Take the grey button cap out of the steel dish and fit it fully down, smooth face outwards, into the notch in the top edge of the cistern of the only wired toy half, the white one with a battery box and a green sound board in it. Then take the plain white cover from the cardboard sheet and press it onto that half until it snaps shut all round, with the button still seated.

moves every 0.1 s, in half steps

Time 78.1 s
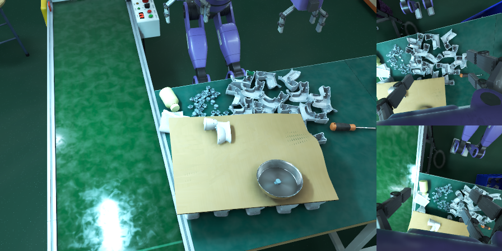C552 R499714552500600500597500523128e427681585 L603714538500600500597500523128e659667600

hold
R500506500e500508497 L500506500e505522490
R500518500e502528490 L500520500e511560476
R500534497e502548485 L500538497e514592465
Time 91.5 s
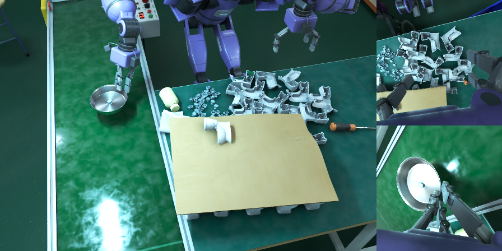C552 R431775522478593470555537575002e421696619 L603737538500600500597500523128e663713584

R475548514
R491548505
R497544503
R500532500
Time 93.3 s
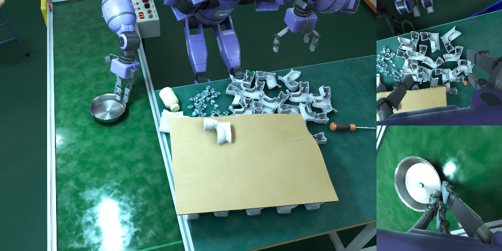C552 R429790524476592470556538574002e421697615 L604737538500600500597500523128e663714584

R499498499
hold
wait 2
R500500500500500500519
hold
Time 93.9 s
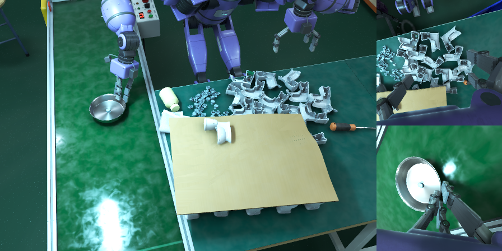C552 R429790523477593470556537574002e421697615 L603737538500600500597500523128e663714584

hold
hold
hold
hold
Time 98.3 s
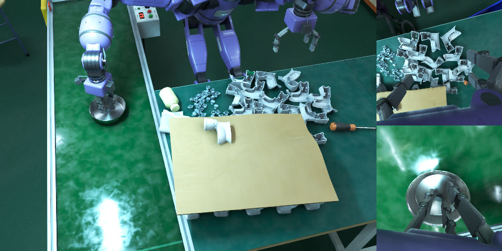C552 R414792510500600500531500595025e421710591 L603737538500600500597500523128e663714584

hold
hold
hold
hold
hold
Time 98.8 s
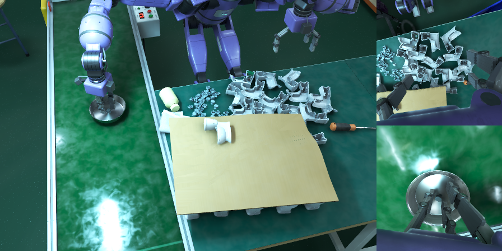C552 R414792509500600500530500595023e421710591 L603737538500600500597500523128e663714584

hold
hold
hold
hold
R500492500
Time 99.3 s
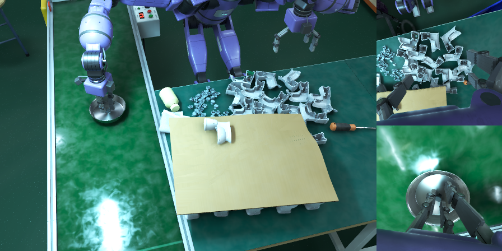C552 R414792510500600500530500595016e421710591 L603737538500600500597500523128e663714584

R500482500
R499468501
R500460503500498503500
R498462507501488504500
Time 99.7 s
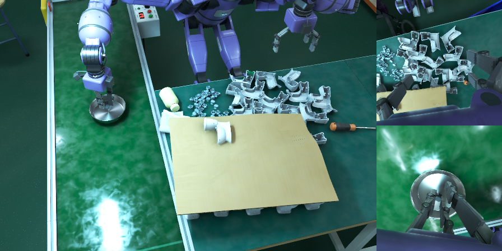C552 R414786510499600500530500595016e421709593 L603737538500600500597500523128e663714584

R498470515502478509500
R495482524504466513500
R494490529505456517500e495490527
R494494532506450519500
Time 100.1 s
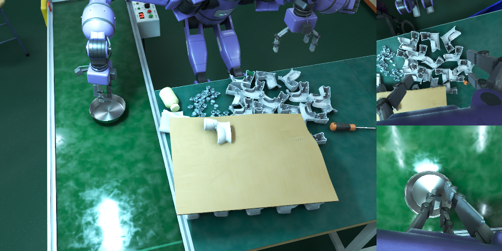C552 R413781515488599501501499600016e420706597 L603737538500600500597500523128e663713584

R496494534506450519500
R494496535506450519500
R494494532506452519500
R493498528506458519500
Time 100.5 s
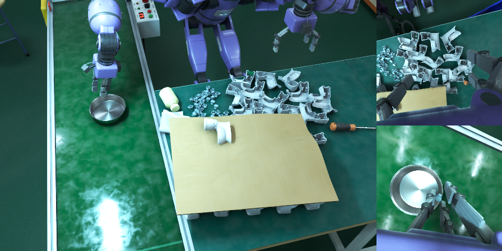C552 R412780523473596498465492593016e420702605 L603737538500600500597500523128e663713584

R496504522505466517500
R499512514502480514500
R501514504499490511500
R501514501
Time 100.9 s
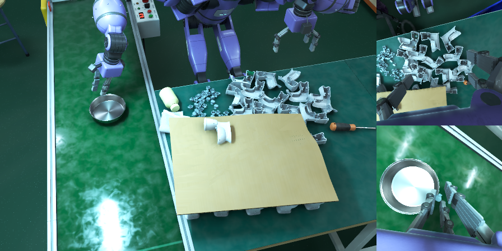C552 R412782525464593495453487587016e420699608 L603737538500600500597500523128e663713584

R501510501501500504500
R500506500
hold
hold
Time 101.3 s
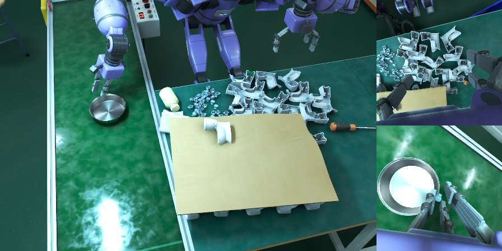C552 R412783525463593495454486587016e421700607 L604737538500600500597500523128e663713584

R500500500498500504500
R503500500497500511500
R504500502496500520500e499506493
R506502500497500527500
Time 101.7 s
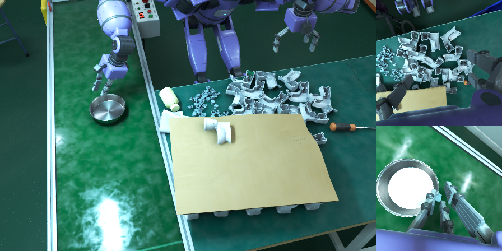C552 R412783525453588493455483588015e420700607 L604737538500600500597500523128e663713584

R506502500497500530500
R507502502497500532500
R507500502496500534500
R504500499498500521500
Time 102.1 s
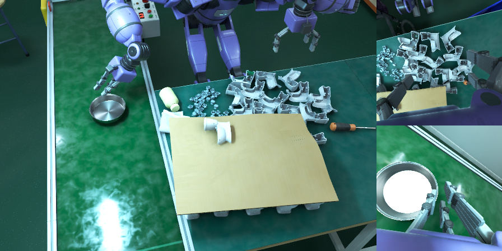C552 R414783526434574491460475588015e421702601 L603737538500600500597500523128e663713584

hold
R499500501500500500500
hold
hold
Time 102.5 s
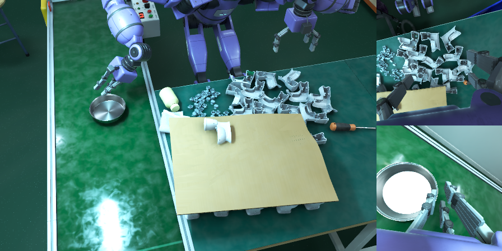C552 R414783526433574491460475588015e421702600 L604737538500600500597500523128e663713584

hold
R500492500500500500510
R500482500
R501472504500500497500
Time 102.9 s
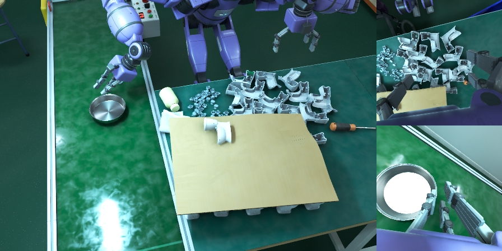C552 R414781526433574491460475588015e421702601 L603737538500600500597500523128e663713584

R502466509500502492500
R506470519502502482500
R511480530503502470500
R515486540502504463500
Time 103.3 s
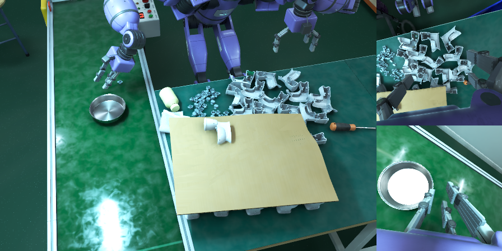C552 R416775531446584493458481589025e421697609 L603737538500600500597500523128e663713584

R516492545503506459500
R518500546505504458500e499494561
R518506546503504459500e499502558
R516516547503504462500e499502552
